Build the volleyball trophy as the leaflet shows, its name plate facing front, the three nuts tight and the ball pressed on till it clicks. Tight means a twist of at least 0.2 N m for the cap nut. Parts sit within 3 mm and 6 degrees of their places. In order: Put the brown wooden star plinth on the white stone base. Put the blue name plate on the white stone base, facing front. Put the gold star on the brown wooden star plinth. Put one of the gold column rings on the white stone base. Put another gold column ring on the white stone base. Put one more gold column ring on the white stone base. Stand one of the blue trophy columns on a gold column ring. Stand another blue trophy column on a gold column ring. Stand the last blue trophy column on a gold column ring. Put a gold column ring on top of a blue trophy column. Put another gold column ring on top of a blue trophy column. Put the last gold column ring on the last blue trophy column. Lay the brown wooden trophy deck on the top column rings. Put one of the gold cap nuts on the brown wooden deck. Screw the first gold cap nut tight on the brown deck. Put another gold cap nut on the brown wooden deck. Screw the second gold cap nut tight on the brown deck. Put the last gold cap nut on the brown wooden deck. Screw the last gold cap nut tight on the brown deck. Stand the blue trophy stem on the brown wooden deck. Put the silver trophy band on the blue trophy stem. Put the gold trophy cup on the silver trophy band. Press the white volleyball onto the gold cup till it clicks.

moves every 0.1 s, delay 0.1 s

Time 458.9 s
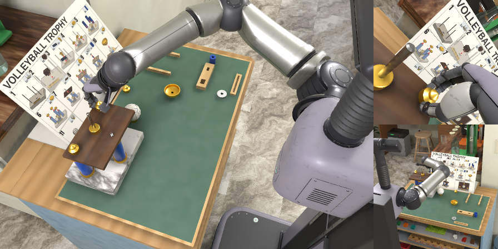C556 R439671388500600500415500553018t512523605i519555605m505553605r492536547e524614410

R500498498500534500500
R500499498500533500500
R500499499500533500500
R500499499500533499500
R499498499500534499500e482509471
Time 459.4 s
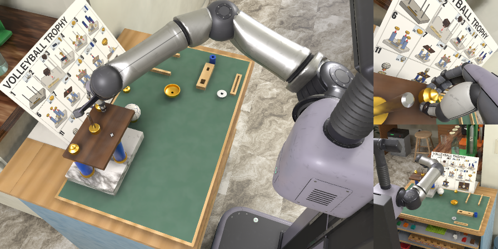C556 R439671388499600500451499587018t512523605i519555605m505553605r492536547e517614400

R499498498500534500500
R500499498500531500500
R500499499500525500500
R500499499500518500500
hold
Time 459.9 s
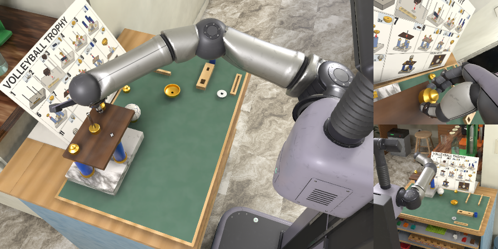C556 R439671387500600501491499600018t511523605i519555605m505554605r492536547e512618391

hold
hold
hold
R500499499500500500500
hold
hold
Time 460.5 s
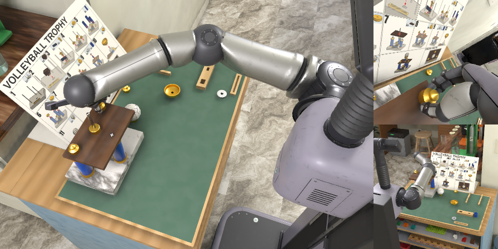C556 R439671387499600502499498600018t511523605i519555605m505554605r492536547e511618388

hold
Rt503509498i500495499m500498499
Rt501502500i500499500m500499500
Rt500499500i500501500m500501500
Rt500498500i499502500m500503500
Rt501497500i500504500m500504500
R501500499t501495500i500506500m500507500r500500501
Rt501494500i500506500m500507500r500499504
Rt501496500i500504500
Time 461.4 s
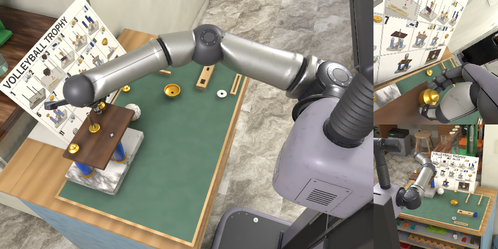C556 R439670387499600501499499600027t511519605i519559606m505558606r492536547e511618388

Rr500499505
Rr500499504
Rt501500500r500499504
Rm501500500
hold
